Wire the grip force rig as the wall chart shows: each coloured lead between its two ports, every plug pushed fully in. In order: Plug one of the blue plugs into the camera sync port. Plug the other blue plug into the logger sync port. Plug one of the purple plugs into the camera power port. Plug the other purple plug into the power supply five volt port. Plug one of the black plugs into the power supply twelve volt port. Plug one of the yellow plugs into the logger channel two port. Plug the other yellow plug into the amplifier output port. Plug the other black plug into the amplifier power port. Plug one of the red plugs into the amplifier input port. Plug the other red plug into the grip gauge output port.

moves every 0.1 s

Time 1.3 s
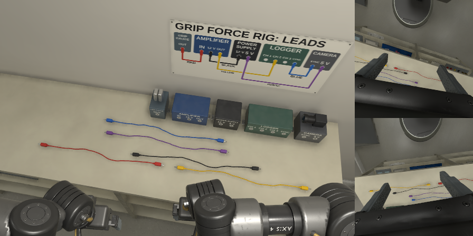C561 R515710291500600500400500508110e576644279 L447700286500600500400500508110e382626283

R500477499e500476500 L500477500e500477500
R500477500e500476500 L500477500e500477500
R500476500e500476500 L500476500e500476500
R500476500e500476501 L500476500e500476500
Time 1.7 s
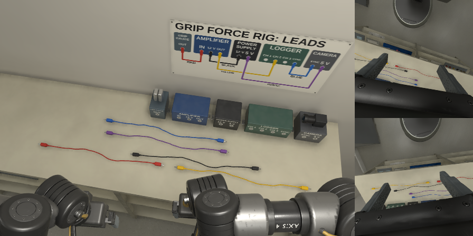C561 R514701290500600500400500508110e576634279 L447691286500600500400500508110e382617283

R500476500e500476501 L500476500e500476500
R500476500e500476500 L500476500e500476500
R500476500e500476500 L500476500e500477500
R499478500e500477501 L499478500e500478501
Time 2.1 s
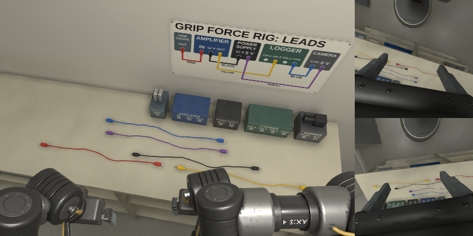C561 R515692290500600500400500508110e576625279 L447682286500600500400500508110e382608283

R500479500e500478501 L500479500e500478502
R500482500e500480503 L500482500e500479503
R500486500e501484503 L500487500e500483503
L500493500
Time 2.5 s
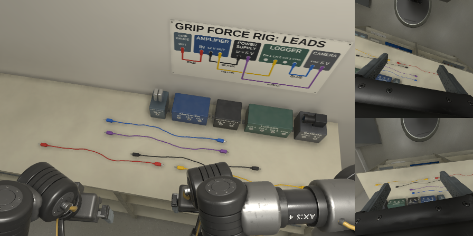C561 R514685290500600500400500508110e576618280 L447675286500600500400500508110e382600284

hold
hold
hold
hold
hold
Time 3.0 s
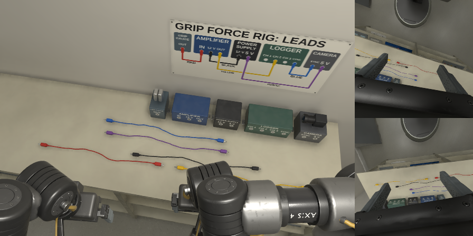C561 R514684290500600500400500508110e576617280 L447674286500600500400500508110e382599284

B500500493
B500500481
R501500499 B500500465
L502500499 B500500452
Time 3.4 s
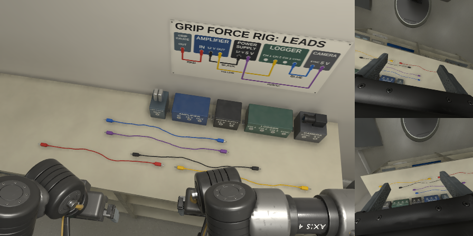C561 R519684287500600500401500514110e579617275 L452674287500600500401500514110e386599287

B500500440
R502499499 B500500430
B500500425
R500499499 B500500421
